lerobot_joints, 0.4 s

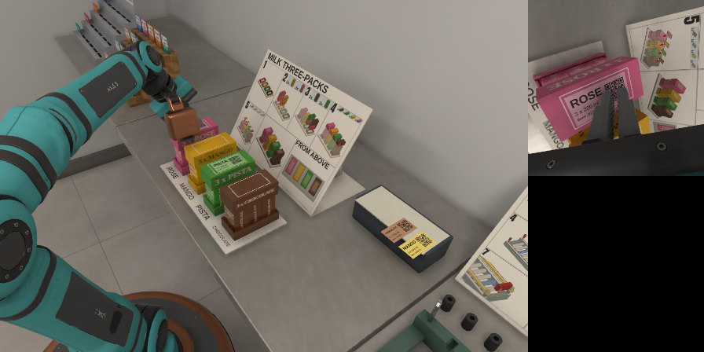R joints -52 -23 121 -27 64 149, 399 284 151, 53 1 -85, 85 2 53, 7. Base. Camera 80 -555 694, 42 64 -64, 84 -54 0
{"j1.pos": -52.1, "j2.pos": -23.2, "j3.pos": 120.9, "j4.pos": -27.4, "j5.pos": 63.9, "j6.pos": 149.2, "grip.pos": 6, "forward.pos": 0.0, "left.pos": 0.0, "turn_left.pos": 0.0}

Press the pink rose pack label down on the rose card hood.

{"j1.pos": -52.1, "j2.pos": -23.1, "j3.pos": 121.3, "j4.pos": -27.4, "j5.pos": 63.4, "j6.pos": 149.4, "grip.pos": 8, "forward.pos": 0.1, "left.pos": -0.1, "turn_left.pos": 0.0}
